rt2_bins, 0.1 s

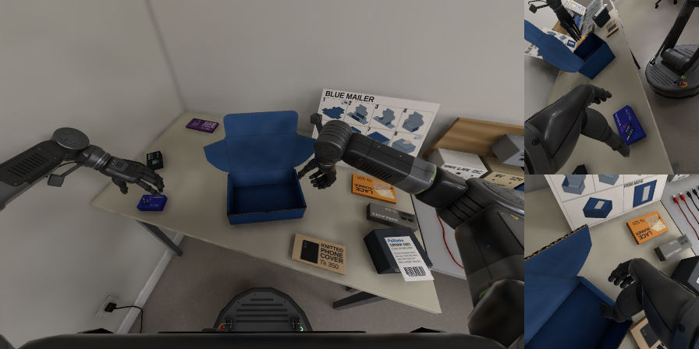R 479 -153 921, 9 50 -86, 28 -84 -46, 47, tips 15 15 124, 21 77 125, 4 78 125, -13 78 122, -27 80 109. L 439 411 894, 0 0 -100, 3 100 0, 96, tips 15 12 122, 21 -105 125, 4 -106 126, -13 -107 122, -28 -104 102. Base. Head 0 49. Camera 81 1 1410, 64 0 -76, 0 -100 0

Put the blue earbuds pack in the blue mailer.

0 128 128 128 128 128 128 129 128 128 128 128 128 128 128 128 128 128 128 128 128 128 128 128 127 115 128 128 128 0 128 128 128 128 128 128 128 128 128 128 128 128 128 128 128 128 128 128 128 128
